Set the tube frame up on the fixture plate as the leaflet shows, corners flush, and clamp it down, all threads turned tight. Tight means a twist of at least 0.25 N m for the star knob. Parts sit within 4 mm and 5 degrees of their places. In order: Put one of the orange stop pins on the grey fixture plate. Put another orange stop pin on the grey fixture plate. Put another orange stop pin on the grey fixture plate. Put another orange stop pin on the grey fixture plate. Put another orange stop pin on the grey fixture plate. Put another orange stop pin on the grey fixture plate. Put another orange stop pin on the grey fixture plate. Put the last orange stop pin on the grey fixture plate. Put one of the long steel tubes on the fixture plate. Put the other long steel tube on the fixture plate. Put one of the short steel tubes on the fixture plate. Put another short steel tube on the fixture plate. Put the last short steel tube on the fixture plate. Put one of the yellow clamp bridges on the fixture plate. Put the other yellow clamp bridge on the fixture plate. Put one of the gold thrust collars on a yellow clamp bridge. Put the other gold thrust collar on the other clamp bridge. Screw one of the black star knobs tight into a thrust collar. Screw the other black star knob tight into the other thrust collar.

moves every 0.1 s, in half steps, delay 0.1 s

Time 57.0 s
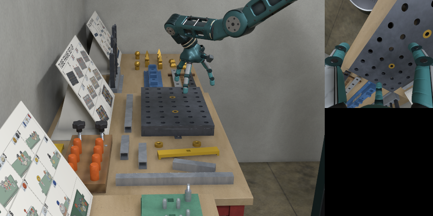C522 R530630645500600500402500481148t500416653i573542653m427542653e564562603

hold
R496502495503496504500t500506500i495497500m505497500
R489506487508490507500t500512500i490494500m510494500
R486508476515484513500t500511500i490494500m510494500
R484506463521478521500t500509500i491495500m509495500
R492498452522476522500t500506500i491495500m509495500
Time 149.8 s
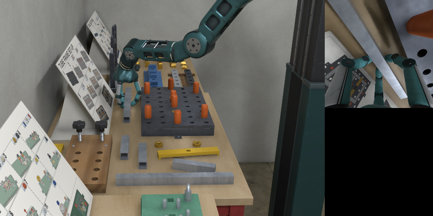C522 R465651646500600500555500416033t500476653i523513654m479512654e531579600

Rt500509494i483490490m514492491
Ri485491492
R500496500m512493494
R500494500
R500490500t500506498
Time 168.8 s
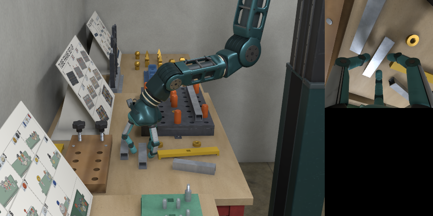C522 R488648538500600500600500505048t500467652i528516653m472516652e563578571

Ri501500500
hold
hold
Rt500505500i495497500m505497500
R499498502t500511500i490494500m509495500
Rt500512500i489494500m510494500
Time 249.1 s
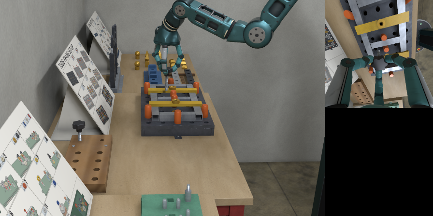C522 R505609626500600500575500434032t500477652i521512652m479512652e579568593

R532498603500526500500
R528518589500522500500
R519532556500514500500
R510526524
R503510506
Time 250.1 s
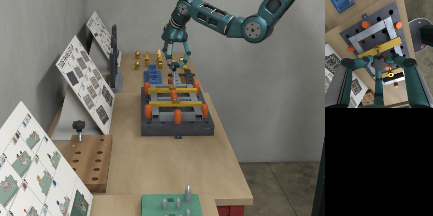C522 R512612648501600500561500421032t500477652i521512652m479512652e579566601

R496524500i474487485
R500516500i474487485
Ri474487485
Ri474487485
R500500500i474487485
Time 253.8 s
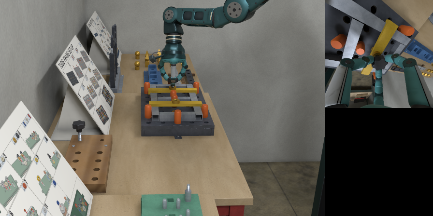C522 R511626647504596528510472595033t500478651i522513653m478513653e565552613

R500500509504622500500i481494491m520490489
R501500507504622500500i481494491m520490489
R502500508504622500500i481494491m520490489
R505500507504624497500i481494491m520490489
R505500507504624497500i481494491m520490489
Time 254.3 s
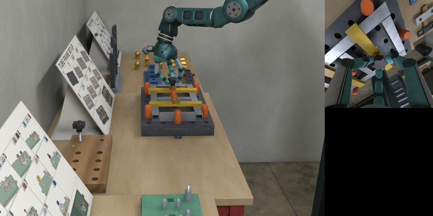C522 R510626647525596512585472545033t500478651i522513653m478513653e565552613

R506502506504600497500i481494491m520490489
R506500501504554497500t500508498i481494491m520490489
Ri480494490m520491489
R504500500502502497500i480494490m520490488
Ri480494490m521490488
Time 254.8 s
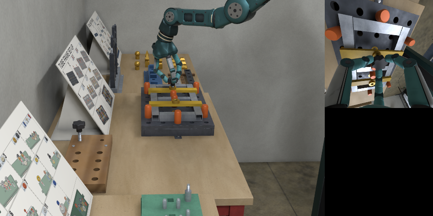C522 R510626648526596491592473470033t500477651i522513653m478513653e566553612

R505500498500498496500t500504499i489497495m512495494
R505500498500494496500t500501500i499500500m501499500
R505500498500488496500t500499500i501500500m499500500
R505502498500478496500t500498500i501501500m499501500
R506502497499456497500t500498500i502501500m498501500
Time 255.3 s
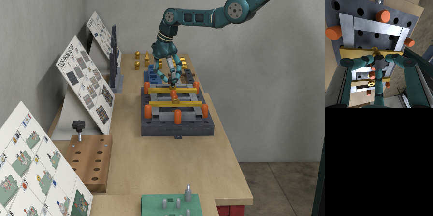C522 R510626648527596492592472472035t500477651i523513653m477513653e566553612

R505500496499420497500t500498500i502501500m498501500
R503500495501392498500t500495500i504502499m495503499
R503502495501380498500t500494500m496502499
R505502496500378500500t500494501i503501500
R504498497500378500500
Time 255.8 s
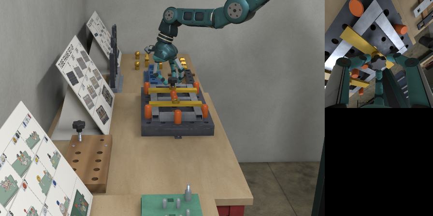C522 R511627648527595513586470541046t500469652i527515652m473516653e566553612

R503498499500380500500t500500501
R503500499498380499500t500502500
R504500500499380497500
R503500502500380500500
R503500502500380500500
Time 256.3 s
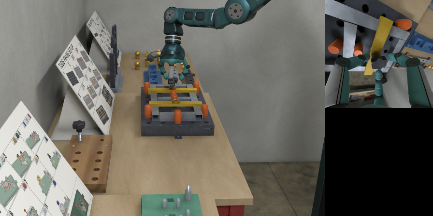C522 R512626648501595530504470595049t500467653i528516653m472516652e566553612

R503500502500378500500
R502498501501380498500
R501500503501380498500
R501500503501380498500
R501500503501378498500
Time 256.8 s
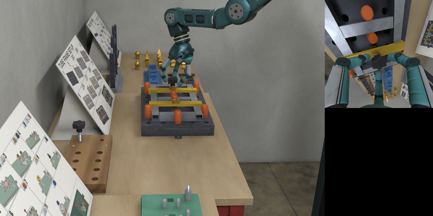C522 R512626648476595518424470557049t500468653i528516653m471516652e566553612

R499500502500378500500
R498500503500380500500
R498500503501380498500
R496500503501378498500
R496500500501378498500
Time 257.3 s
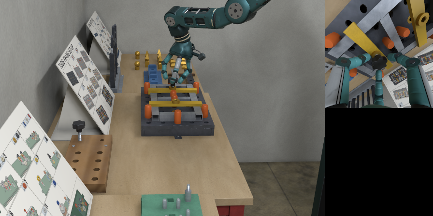C522 R512627648475596485419470450049t500468653i528516653m471516652e566553613

R496498500500380500500
R496498500500380500500
R497500501500380500500
R498500499502380501500
R497500498502380501500
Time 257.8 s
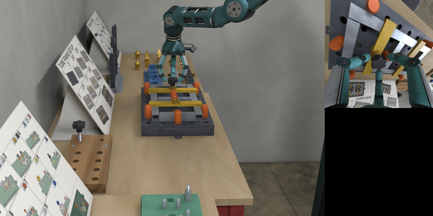C522 R511626648502595470506470405049t500468653i528516653m471516652e565552613

R497500498502402501500
R498500499500446500500
hold
R502500501
hold
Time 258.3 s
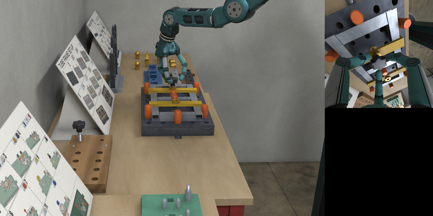C522 R511626648520596478564471429049t500468653i528516653m471516652e565552613

hold
R500500500500506500500t500502500i498499500m502499500
R500500500500512500500t500508500i493496500m507496500
R500500500500522500500t500506500i495497500m505497500
R502500501500536500500t500505498i494496498m506497498
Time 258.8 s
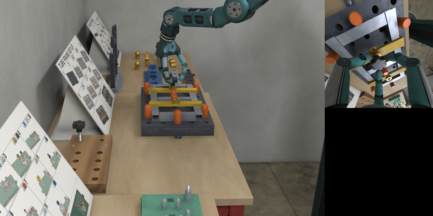C522 R511626648519596478561471426044t500470653i526515653m473515652e565552613

R504500500500568500500t500507497i490494496m509495496
R507500499500600500500t500506497i492495496m507496497
R504500500500616500500t500507498i492495497m508496497
R504498500500620500500t500507497i492495496m508495496
R505498498500620500500t500508497i491495496m509494496
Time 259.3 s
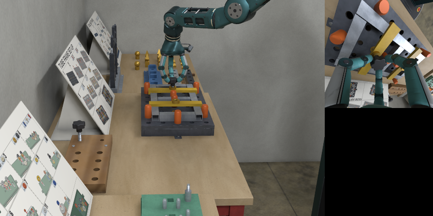C522 R511627648500596471502471404035t500474652i521512652m478513651e566553613

R504498497500620500500t500509497i489494495m511493495
R504498497500620500500t500510496i488493494m512492494
R502498497498620499500i487493494m513492494
R502498497498620499500t500510496
R502498497500620500500
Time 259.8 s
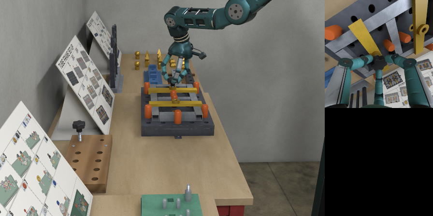C522 R512627648474596486417471453034t500474651i521512651m478513651e566553612

R500498496500620500500m512492494
R499498497499620502500
R499498497499620502500
R499498497499620502500
R497498498500620500500
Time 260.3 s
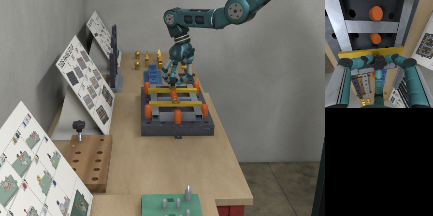C522 R512627647475596516419470550034t500474651i521512651m478513651e566553612

R497498498500620500500
R497498501499620502500
R497498501501620503500
R497498501502620501500
R496498503502622501500
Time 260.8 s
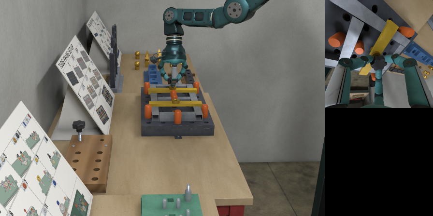C522 R511627647502596529505471595034t500474651i521512651m478512651e565552612

R498498503501622503500
R500498504501620503500
R500498504502620501500
R500498504502620501500
R502498505502620501500
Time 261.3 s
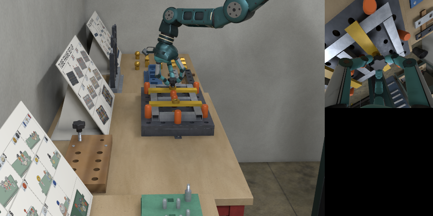C522 R511627648527596512586471541034t500474651i521512651m478512651e565552613

R502498505502612501500m512492494
R501498503503572499500i488492494m512492494
R502498501503530499500i488492494m512492494
Ri488492494m512492494
Ri488492494m512491494
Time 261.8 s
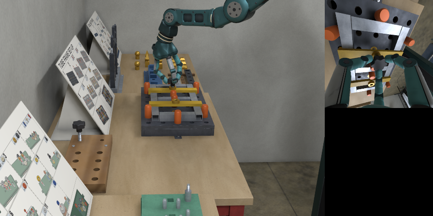C522 R511627648527596491591471471034t500474651i521512651m478512651e565552613

Ri488492494m512491494
Ri488492494m512491494
Ri488492494m512491494
R503496499i488492494m512491494
Ri488492494m512491494
Ri488492494m511491494
Ri488492494m511491494
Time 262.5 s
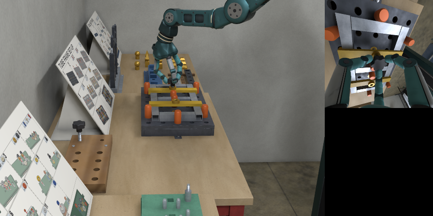C522 R511627648527596491591471470034t500474651i521512651m479512651e566553612

Ri488492494m511491494
R503496499500498500500t500505498i494496497m506495497
R503496499500494500500t500501500i499500500m501500500
R503496499500488500500t500499500i501500500m499500500
R503498499500478500500t500499500i501501500m499501500
R502498497501454498500t500498500i502501500m498501500
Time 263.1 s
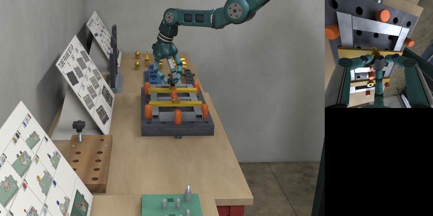C522 R511627648528596493592471474037t500472652i522513652m477513652e566553612

R502500497499416497500t500498500i502501500m498501500
R501500494498390499500i502501500
R503502495498380499500t500500499
R503500495500380500500
R504498497500380500500t500501499
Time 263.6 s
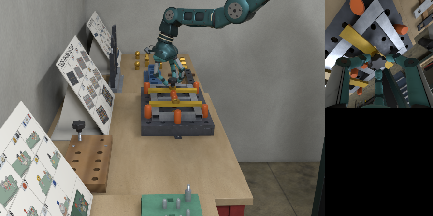C522 R512627648527595514585470544043t500469652i525514652m475514652e566553612

R504498497500380500500i502501500m499501500
R504500500500378500500t500499501m498501501
R504502500500380500500i502501500
R504500500498380499500i501501500m499501500
R502500501499380497500
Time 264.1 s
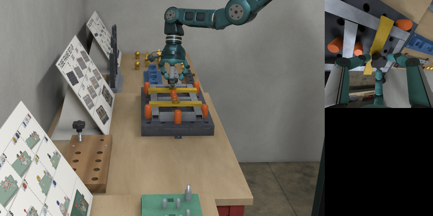C522 R512627648500595530502470595045t500469652i527515652m474515652e567554612

R501498503501380498500m499501500
R501500503500380500500t500499500
R503500502500378500500
R501500503500378500500
R501500503501380498500
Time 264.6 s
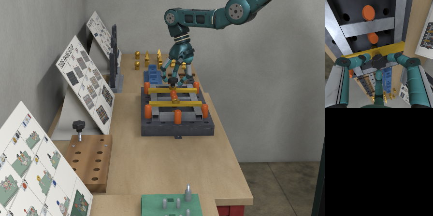C522 R512627648474595515417470546047t500468652i528516652m472516652e567554612

R498498503501380498500
R498500503501380498500
R497500501500378500500
R497500501500380500500
R497500501501380498500
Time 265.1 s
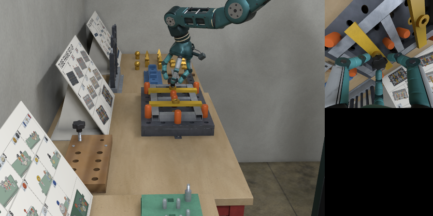C522 R512627648475595484420470448048t500467652i528516652m472516652e566553613

R497500501501380498500
R496500500500378500500
R496500500500380500500
R496500500502380501500
R497500498502380501500
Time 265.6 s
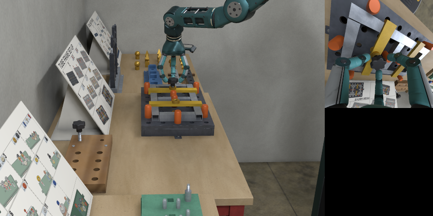C522 R512627648503595470508470405048t500467652i528516652m472516652e565552613

R498500499500406500500
R500498500500450500500
hold
hold
hold
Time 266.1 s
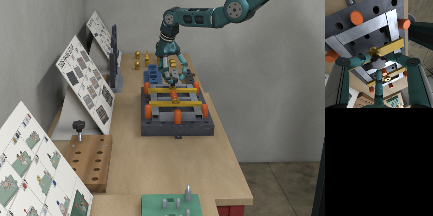C522 R512626648520596479564471429048t500467652i528516652m472516652e566552613

R500500500
R500500500500502500500t500502500i498499500m502499500
R500500500500506500500t500508500i494496500m507496500
R500500500500512500500t500504500i498499500m502499500
R500500500500522500500t500503498i496498498m505497498
R503500499500536500500t500507496i491495496m510494495
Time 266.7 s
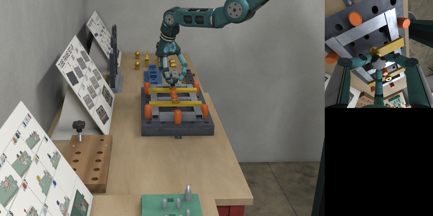C522 R511626648519596478561471426041t500471653i524514652m475514653e566552613

R504500500500568500500t500512495i486492494m515491493
R506500501500600500500t500511496i488493495
R506498501500616500500t500512496i488493495m514492494
R506498501500620500500
R505498498500620500500
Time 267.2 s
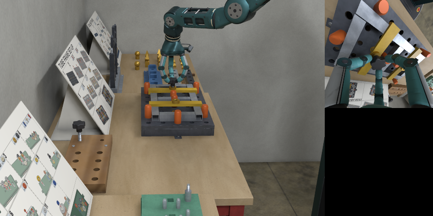C522 R512627648501596471502471404037t500472651i522513651m477513651e566553612

R505498498500620500500
R505498498500620500500
R504498497500620500500
R504498497500620500500
R504498497497620501500
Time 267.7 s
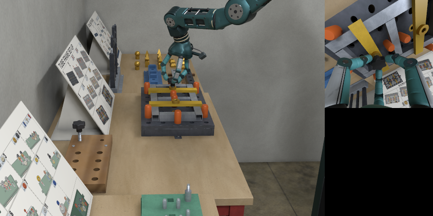C522 R512627648474596486417471452036t500473651i522513651m477513651e566553612

R504498497497620501500
R502498497499620502500
R502498497500620500500
R499498497499620502500
R499498497499622502500t500509497i486492494m514492494
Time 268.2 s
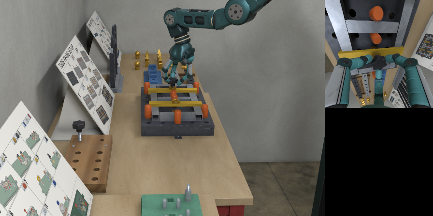C522 R512627647475595516418470550036t500473651i523513651m477513651e566553612

R498498499499622502500
R498498499499622502500
R497500501499620502500
R497500501501620503500
R499498502501622503500
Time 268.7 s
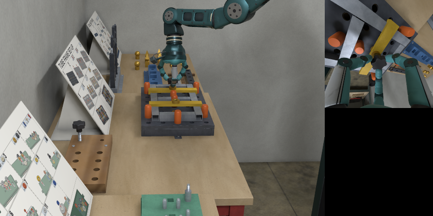C522 R511627647503595530504470595036t500473651i523513651m478513651e565552612

R498500503501622503500
R500500504501622503500
R500500504501622503500
R500500504501622503500
R502500505502620501500
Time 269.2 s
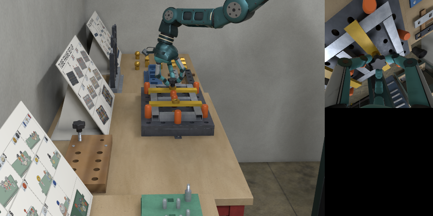C522 R511627647527595512586470541036t500472652i522513651m479512651e565552613

R502500505502612501500
R503500504502574501500t500511496i488492494m512493494
hold
Ri488492494
Ri488492494
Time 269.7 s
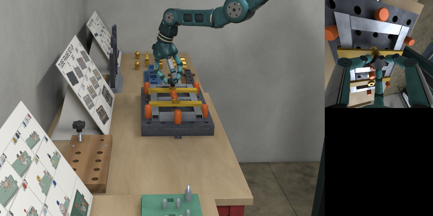C522 R511627648528596490591470471035t500472652i522513651m479512651e565552613

Rt500508497i491494496m509494496
R502498501502496501500t500503499i497498499m503498499
R502498501502490501500t500499500i501500500m499500500
R500500500500482500500t500499500i501501500
R500500500500468500500t500498500i501501500m499501500
R501500498500434500500i501501500m499501500
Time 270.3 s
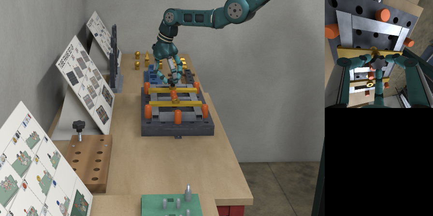C522 R511627648528596493593471476039t500470652i523513651m477513652e566552613

R502500497500400500500
R501500494500382500500
R501500494500380500500
R502500497500380500500
R503500499500380500500i502501500m497501500
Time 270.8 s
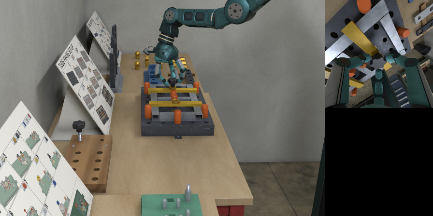C522 R512627647525595516580470552042t500468652i524514651m476514652e566553612

R503500499500378500500
R503500499500378500500i502501500
R504500500498380499500
R503500502499380497500m499501500
R503498502501380498500t500499501i501501501
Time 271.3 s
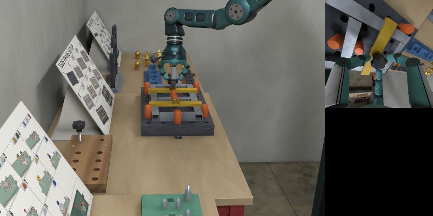C522 R512627647497595530491470595046t500469652i527515652m473515652e567554612

R503500502500380500500
R503500502500380500500
R501500503500380500500
R499500502501378498500
R498498503501378498500
